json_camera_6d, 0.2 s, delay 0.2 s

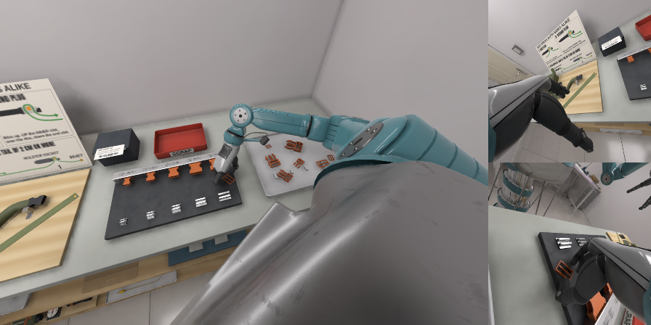R -59 53 609, 0 62 78, -63 61 -48, 21, tips 17 22 107, 17 72 108, 6 44 74. L -451 172 248, 0 62 78, 75 52 -41, 96, tips 15 12 123, 21 -106 124, 4 -106 125. Base. Head -49 52. Camera 528, 0 -62 -78
{"right": {"position": [-0.059, 0.053, 0.609], "rotation": [0.775, 0.497, -0.390, -0.632, 0.607, -0.483], "gripper": 0.021, "thumb": [0.017, 0.022, 0.107], "index": [0.017, 0.072, 0.108], "middle": [0.006, 0.044, 0.074]}, "left": {"position": [-0.451, 0.172, 0.248], "rotation": [0.660, -0.588, 0.468, 0.752, 0.516, -0.410], "gripper": 0.096, "thumb": [0.015, 0.012, 0.123], "index": [0.021, -0.106, 0.124], "middle": [0.004, -0.106, 0.125]}, "base": [0.000, 0.000, 0.000], "head": [-0.850, 0.899]}

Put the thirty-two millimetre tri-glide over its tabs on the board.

{"right": {"position": [-0.059, 0.055, 0.611], "rotation": [0.774, 0.498, -0.390, -0.633, 0.607, -0.481], "gripper": 0.020, "thumb": [0.017, 0.022, 0.107], "index": [0.017, 0.072, 0.107], "middle": [0.006, 0.044, 0.074]}, "left": {"position": [-0.451, 0.172, 0.248], "rotation": [0.660, -0.588, 0.468, 0.752, 0.516, -0.410], "gripper": 0.096, "thumb": [0.015, 0.012, 0.123], "index": [0.021, -0.106, 0.124], "middle": [0.004, -0.106, 0.125]}, "base": [0.000, 0.000, 0.000], "head": [-0.850, 0.899]}
